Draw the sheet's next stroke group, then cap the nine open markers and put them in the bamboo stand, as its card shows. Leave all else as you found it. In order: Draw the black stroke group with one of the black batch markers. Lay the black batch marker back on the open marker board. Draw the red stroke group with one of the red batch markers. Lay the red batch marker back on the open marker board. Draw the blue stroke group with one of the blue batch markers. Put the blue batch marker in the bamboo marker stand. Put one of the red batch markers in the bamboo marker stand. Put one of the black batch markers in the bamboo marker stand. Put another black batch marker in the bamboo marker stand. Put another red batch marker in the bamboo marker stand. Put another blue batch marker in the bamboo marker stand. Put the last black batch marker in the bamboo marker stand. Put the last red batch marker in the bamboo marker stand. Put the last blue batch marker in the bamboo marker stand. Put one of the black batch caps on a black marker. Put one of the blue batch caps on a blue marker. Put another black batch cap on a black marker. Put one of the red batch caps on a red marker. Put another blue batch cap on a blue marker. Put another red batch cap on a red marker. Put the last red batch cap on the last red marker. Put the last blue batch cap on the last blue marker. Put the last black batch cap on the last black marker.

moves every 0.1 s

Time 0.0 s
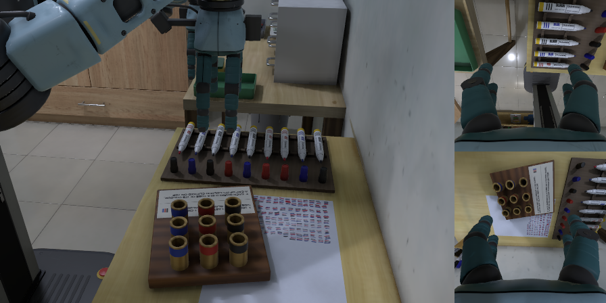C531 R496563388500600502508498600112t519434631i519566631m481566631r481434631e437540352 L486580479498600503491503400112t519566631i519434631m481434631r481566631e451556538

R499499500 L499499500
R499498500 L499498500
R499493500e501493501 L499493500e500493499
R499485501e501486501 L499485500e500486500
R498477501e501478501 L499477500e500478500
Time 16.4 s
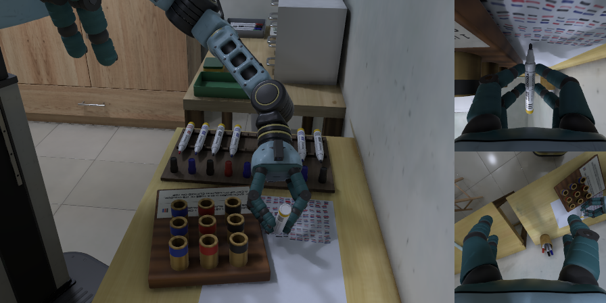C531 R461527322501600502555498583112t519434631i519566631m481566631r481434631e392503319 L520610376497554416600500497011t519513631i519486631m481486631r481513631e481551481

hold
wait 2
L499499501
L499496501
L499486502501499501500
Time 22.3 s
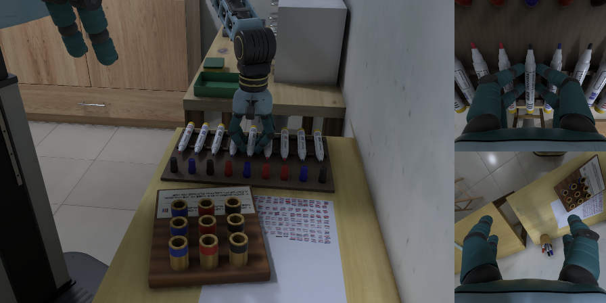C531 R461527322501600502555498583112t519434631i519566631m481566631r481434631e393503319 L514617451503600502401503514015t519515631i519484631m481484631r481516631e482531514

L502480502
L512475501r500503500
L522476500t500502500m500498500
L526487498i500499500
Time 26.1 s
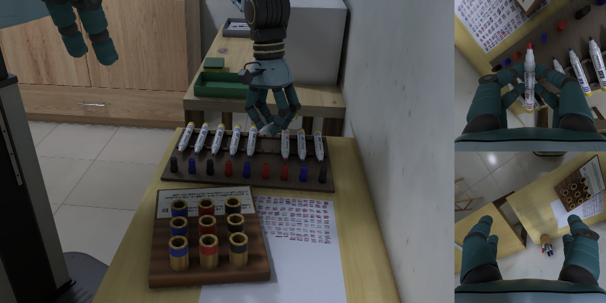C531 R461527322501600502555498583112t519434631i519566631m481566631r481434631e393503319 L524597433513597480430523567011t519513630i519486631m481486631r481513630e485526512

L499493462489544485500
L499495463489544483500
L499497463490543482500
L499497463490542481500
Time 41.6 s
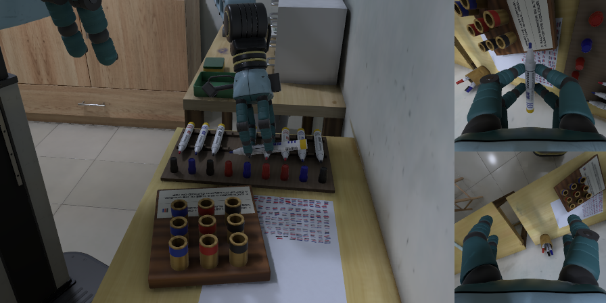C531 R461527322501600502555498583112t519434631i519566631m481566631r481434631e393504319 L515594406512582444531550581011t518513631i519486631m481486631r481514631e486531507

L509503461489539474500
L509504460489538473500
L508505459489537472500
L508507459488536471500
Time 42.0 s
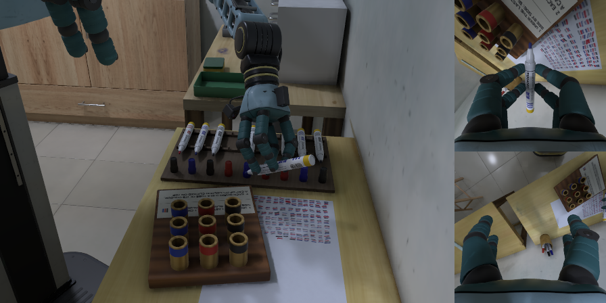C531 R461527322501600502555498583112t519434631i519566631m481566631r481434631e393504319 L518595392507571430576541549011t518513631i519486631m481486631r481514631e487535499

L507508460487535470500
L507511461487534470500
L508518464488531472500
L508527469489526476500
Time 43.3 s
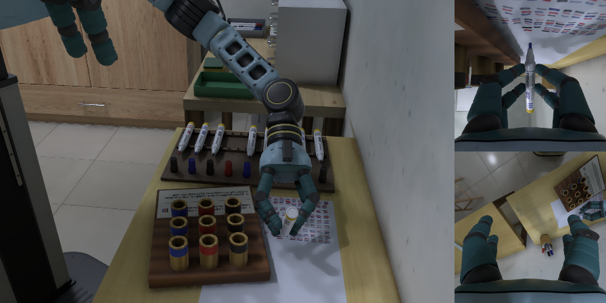C531 R461527322501600502555498583112t519434631i519566631m481566631r481434631e392504319 L522608373493554416600500492011t518513631i519486631m481486631r481514631e481551475

L499503502
L499505503
L498505503
L498504502
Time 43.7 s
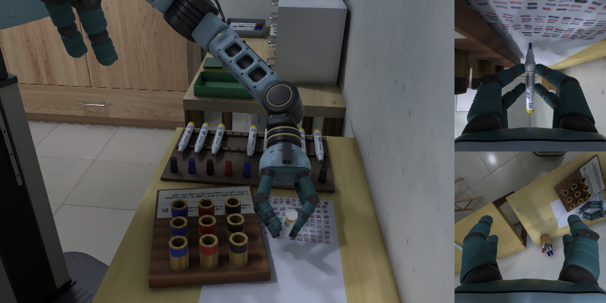C531 R461527322501600502555498583112t519434631i519566631m481566631r481434631e392504319 L522610373493554416600500492011t518513631i519486631m481486631r481514631e480552475

L497503501
L498502501
hold
L499501501
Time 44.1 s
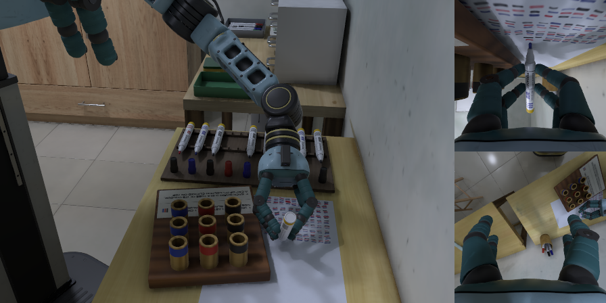C531 R461527322501600502555498583112t519434631i519566631m481566631r481434631e392504319 L522611373493554416600500492011t518513631i519486631m481486631r481514631e480552475

L499501501
L499501501
L499499501
hold
hold
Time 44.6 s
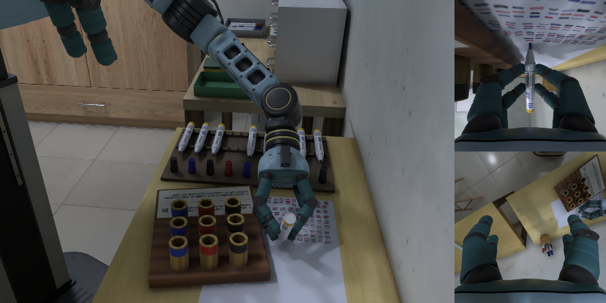C531 R461527322501600502555498583112t519434631i519566631m481566631r481434631e392504319 L522611373493555416600500492011t518513631i519486631m481486631r481514631e479552475

hold
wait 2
L497499501
L496500501
L494500501
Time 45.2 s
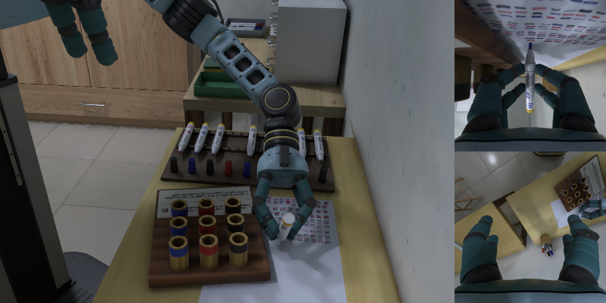C531 R461527322501600502555498583112t519434631i519566631m481566631r481434631e392504319 L521611373493554416600500492011t518513631i519486631m481486631r481514631e479552475

L494500502t500490496m500517492
L494500502
L494500502
L495500501
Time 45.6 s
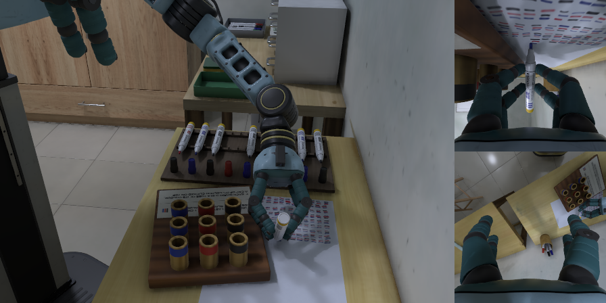C531 R461527322501600502555498583112t519434631i519566631m481566631r481434631e392504319 L520611374493555416600500492011t518514631i519487631m481486631r481514631e479552477

L497499501
L498495500
L499491500
L499491500
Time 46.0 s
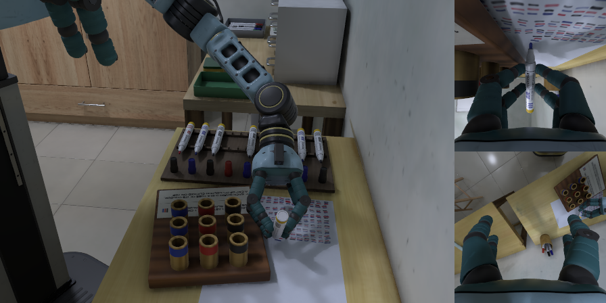C531 R461527322501600502555498583112t519434631i519566631m481566631r481434631e393504319 L519610374493555417600500492011t518514631i519487631m481487631r481514631e480552478

hold
L499497500
hold
hold
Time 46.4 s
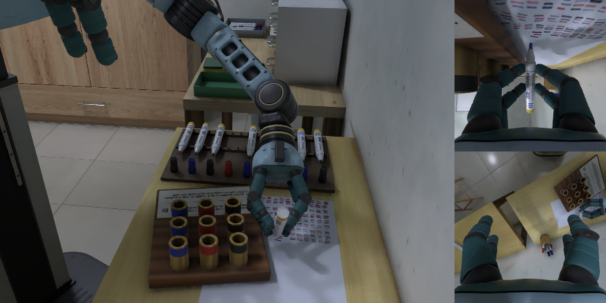C531 R461527322501600502555498583112t519434631i519566631m481566631r481434631e392504319 L519609374493555416600500492011t518514631i519487631m481487631r481514631e480552478

hold
L499488503
L499477505499498502500
L497464508498494510500
L492458510495488521500
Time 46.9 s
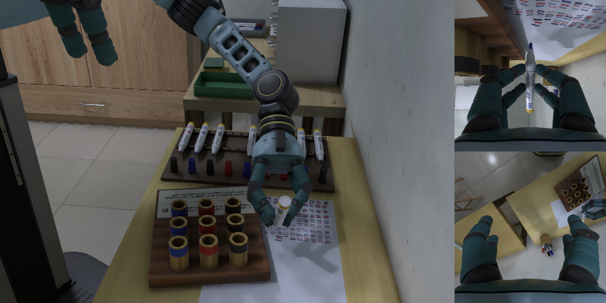C531 R461527322501600502555498583112t519434631i519566631m481566631r481434631e392504319 L519603375494554416600503495011t518514631i519487631m481487631r481514631e482550482

L486462510493482532500e504490528
L482471508491478540500e500495526
L479480506490476544500
L479485504490475546500
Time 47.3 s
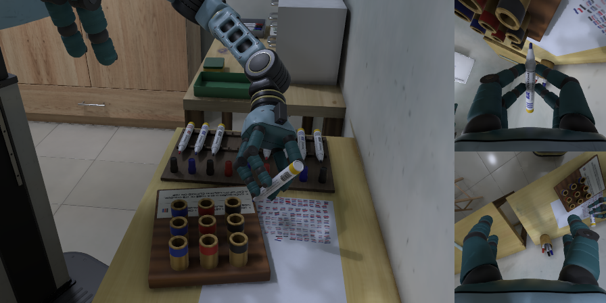C531 R461527322501600502555498583112t519434631i519566631m481566631r481434631e392504319 L515592377495543410589543515011t518514631i519487631m481487631r481514631e482547492

L478487503490476547500
L478487503490476548500
L478487502489477548500
L478487502489478548500
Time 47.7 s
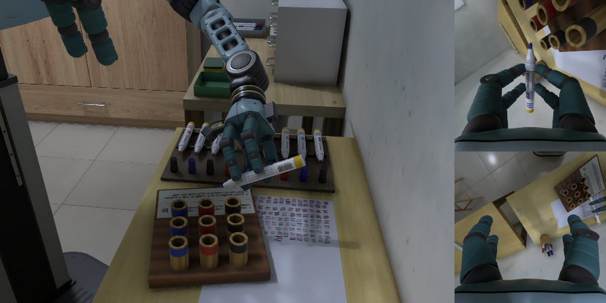C531 R461527322501600502555498583112t519434631i519566631m481566631r481434631e393504319 L508587378501531405546584528011t518514631i519487631m481487631r481514631e480548498

L479488501488480548500
L480489500488481548500
L481490499487482548500
L480491499486482548500
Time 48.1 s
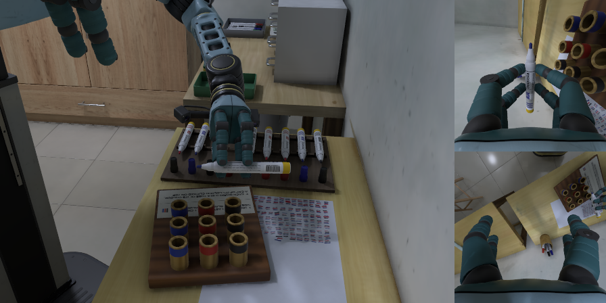C531 R461527322501600502555498583112t519434631i519566631m481566631r481434631e393504319 L502583378510521403487597519011t518514631i519487631m481487631r481514631e476551502

L479492499486483548500
L478492498485484548500
L478493498484485548500
L478494497483485548500
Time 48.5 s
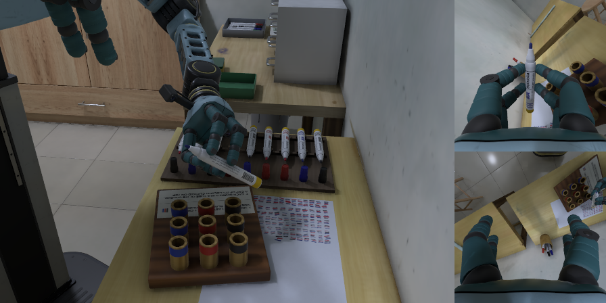C531 R461527322501600502555498583112t519434631i519566631m481566631r481434631e393504319 L496581378519512403434575496011t518514631i519487631m481487631r481514631e467558504

L478496497482486548500
L478497497481486548500
L480498496480487548500
L481500493480487547500
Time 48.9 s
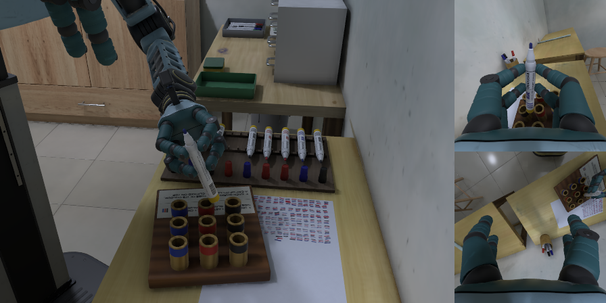C531 R461527322501600502555498583112t519434631i519566631m481566631r481434631e393504319 L489580376530506405407525472011t518514631i519487631m481487631r481514631e451569502

L486504484482488543500
L491508474484489537500
L499510470489493525500
L504510472494496514500
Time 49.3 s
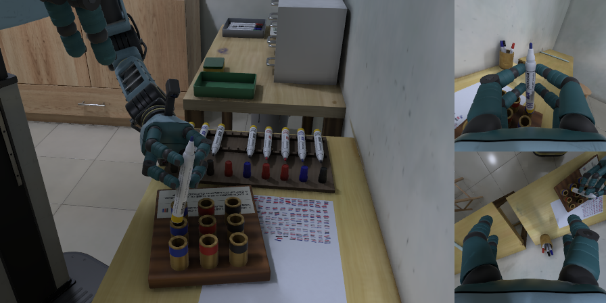C531 R461527322501600502555498583112t519434631i519566631m481566631r481434631e393504319 L486583369540503408411476461011t518514631i519487631m481487631r481514631e435576491

L505506482
hold
hold
L499499501500500500500
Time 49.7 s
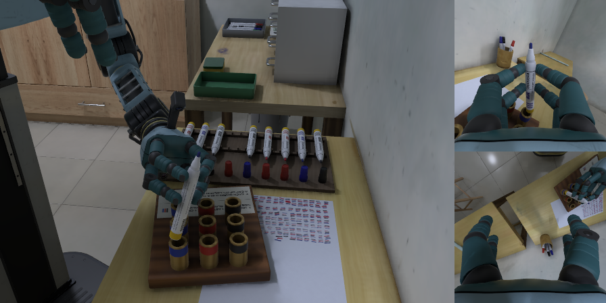C531 R461527322501600502555498583112t519434631i519566631m481566631r481434631e393504319 L487585365541503409413471460011t518514631i519487631m481487631r481514631e435577485

hold
hold
L500500500
L501502500
L501505500
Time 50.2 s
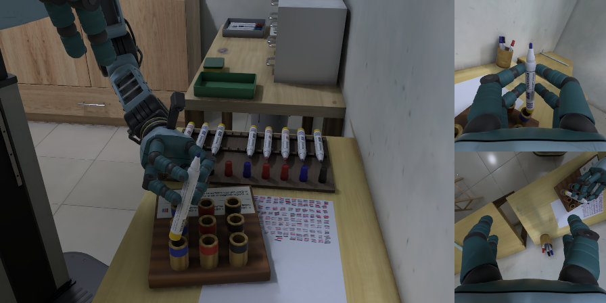C531 R461527322501600502555498583112t519434631i519566631m481566631r481434631e393504319 L487585364541503409413471460011t518514631i519487631m481487631r481514631e435577485

L502506501
L502505501
L501504501501500499500
L499503501502500496500
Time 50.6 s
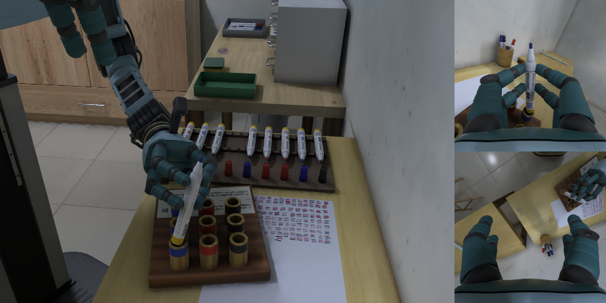C531 R461527322501600502555498583112t519434631i519566631m481566631r481434631e393504319 L488587364541503409413472460011t518514631i519487631m481487631r481514631e435577484

L497502501503500493500
L495501500503500491500
L493501499504500491500
L493501498504500491500
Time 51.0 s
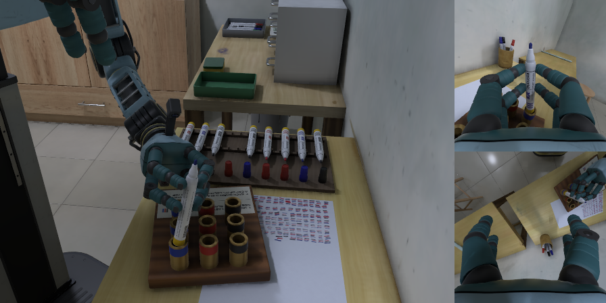C531 R461527322501600502555498583112t519434631i519566631m481566631r481434631e393504319 L487588364541503409411481459011t518514631i519487631m481487631r481514631e433577484

L493502498504500491500
L493503498503500492500
L493504499503500492500
L494504498503500492500e489501493
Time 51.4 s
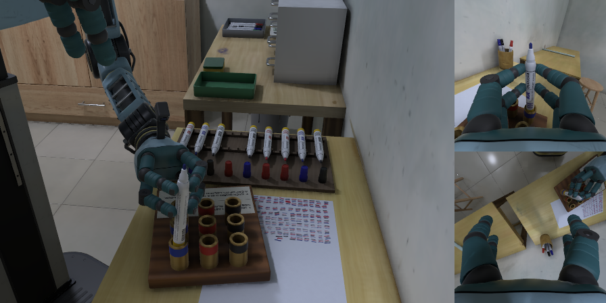C531 R461527322501600502555498583112t519434631i519566631m481566631r481434631e393504319 L485589363542503409410492458011t518514631i519487631m481487631r481514631e430577482

L495504499502500494500
L496505499502500495500
L496506500
L496506500501500497500
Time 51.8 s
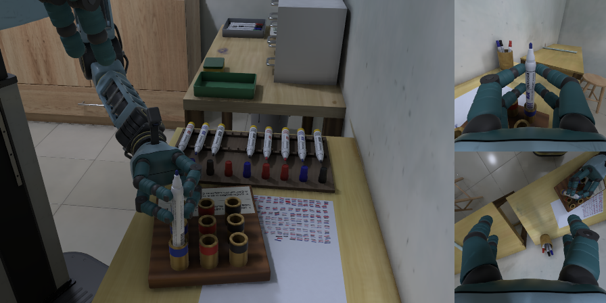C531 R461527322501600502555498583112t519434631i519566631m481566631r481434631e393504319 L483590362542503409409499458011t518514631i519487631m481487631r481514631e427577480

L497506500501500497500i500516494
L498506500501500497500
L498506500
L499507501
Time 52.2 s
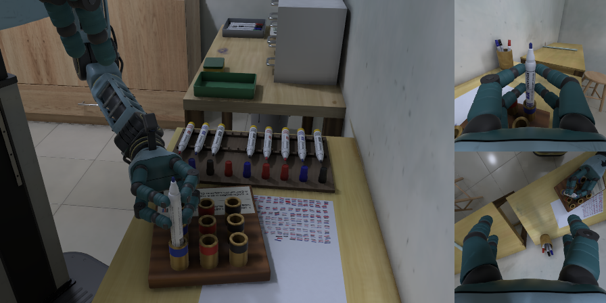C531 R461527322501600502555498583112t519434631i519566631m481566631r481434631e393504319 L483593362542503409409502458011t518514631i519487631m481487631r481514631e424577479

L499507501
L499507501
L499506501
L499506501
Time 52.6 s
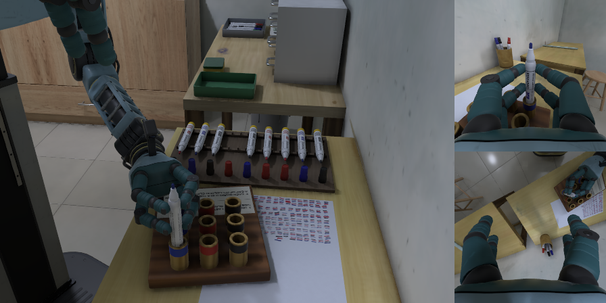C531 R461527322501600502555498583112t519434631i519566631m481566631r481434631e393504319 L482595362542503409409502458011t518514631i519487631m481487631r481514631e423577477

L500506501
L500506501
hold
hold
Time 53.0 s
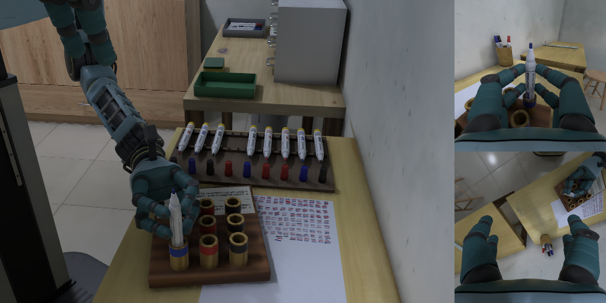C531 R461527322501600502555498583112t519434631i519566631m481566631r481434631e393504319 L482597362542503409409502458011t518514631i519487631m481487631r481514631e422577476

hold
hold
hold
Le493499494
Le488498490
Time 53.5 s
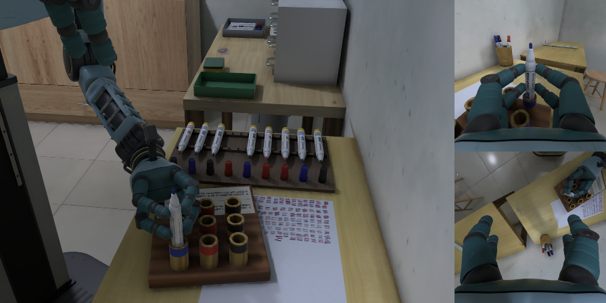C531 R461527322501600502555498583112t519434631i519566631m481566631r481434631e393504319 L483597362542503409409502458011t518514631i519487631m481487631r481514631e421577476

Lt500493498i500512495m500512495r500488495e486497489
L499499501t500498500i500504499m500504499r500497499
L499498501t500501500i500499500m500499500r500501500
L500498501t500503500i500496500m500497500r500503500
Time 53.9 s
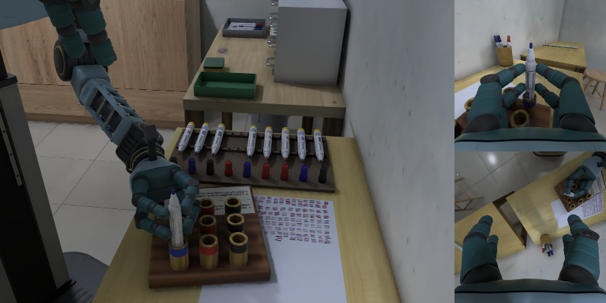C531 R461527322501600502555498583112t519434631i519566631m481566631r481434631e393504319 L482597362542503409409502458014t518515631i519485632m481485631r481515631e418576473

L500497503500501500500t500504500i500496500m500496500r500504500
L497496511502507500500t500503500
L494493521504513501500i500496500m500497500
L491491532507520502500i500498500
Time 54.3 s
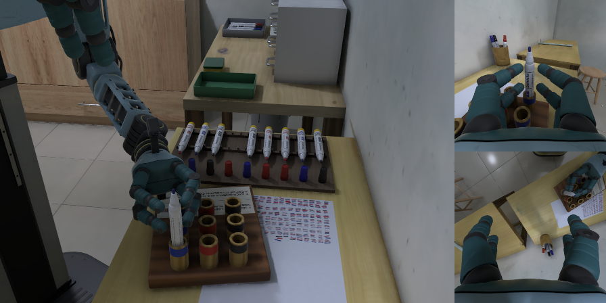C531 R461527322501600502555497583112t519434631i519566631m481566631r481434631e393504319 L481595366534506406406503466021t518519631i519481632m481481631r481518631e424577480

L492488540509522503500t500501500i500499499r500501500
L500488545514521502500
L509488548519518500500
L519490549522514499500
